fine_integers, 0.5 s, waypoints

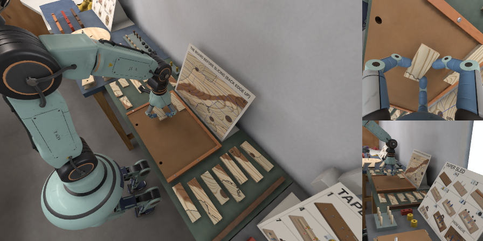R 324 97 51, -5 0 -100, 99 15 -5, 43, tips 0 -32 133, 24 15 132, -24 15 132. Base. Camera 208 -352 693, 23 49 -84, 90 -44 0
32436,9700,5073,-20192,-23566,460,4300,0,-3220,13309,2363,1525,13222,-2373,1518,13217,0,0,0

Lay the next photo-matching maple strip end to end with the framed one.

41676,4265,3689,-20292,-23466,454,2828,0,-2594,13071,2245,1054,13108,-2174,1067,13040,-14,1,0
